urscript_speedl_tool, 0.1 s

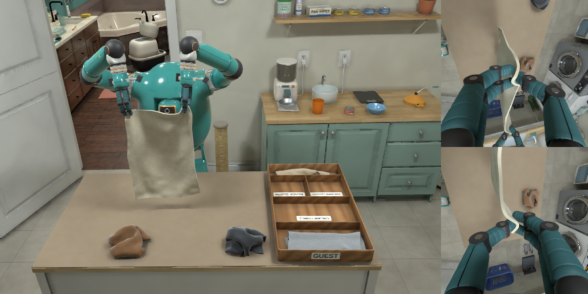R -376 618 1417, 12 96 -26, 1 -26 -97, 0, tips 0 -5 146, 12 5 148, -12 5 146. L -155 617 1421, -12 96 -26, 3 -26 -97, 0, tips 0 7 143, 12 -8 145, -12 -6 144. Base. Camera 1878, -2 48 87, 100 3 0

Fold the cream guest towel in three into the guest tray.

speedl(in_tool([0.000, 0.000, 0.000, 0.00, 0.00, 0.00]), a=5) # right
rq_move(255) # right
set_thumb([0.000, 0.000, 0.000]) # right
set_index([0.000, 0.000, 0.000]) # right
set_middle([0.000, 0.000, 0.000]) # right
speedl(in_tool([0.000, 0.000, 0.000, 0.00, 0.00, 0.00]), a=5) # left
rq_move(255) # left
set_thumb([0.000, 0.000, 0.000]) # left
set_index([0.000, 0.000, 0.000]) # left
set_middle([0.000, 0.000, 0.000]) # left
set_base([0.014, 0.148, 0.02])
